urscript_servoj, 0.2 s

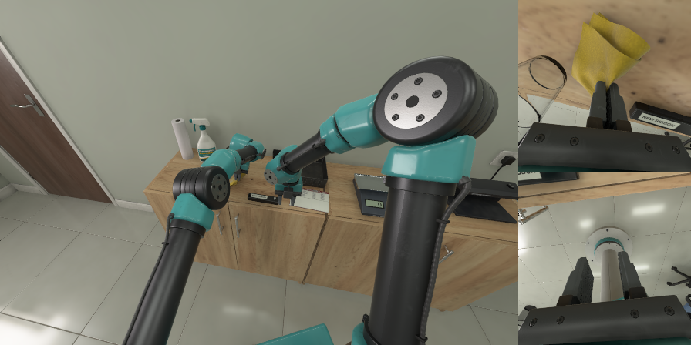R joints -8 25 124 -33 39 56, 517 -242 146, -1 -1 -100, -34 -94 1, 36. L joints -28 75 49 -28 69 18, 779 -90 73, 6 13 -99, -37 -92 -14, 3. Camera 52 -20 711, 74 -18 -65, -24 -97 0
servoj([-0.1472, 0.4408, 2.1604, -0.5749, 0.6847, 0.9759]) # right
rq_move(158) # right
servoj([-0.4832, 1.3112, 0.8490, -0.4886, 1.2022, 0.3162]) # left
rq_move(247) # left

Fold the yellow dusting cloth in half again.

servoj([-0.4838, 1.2433, 1.0016, -0.4700, 1.1113, 0.3551]) # left
rq_move(255) # left
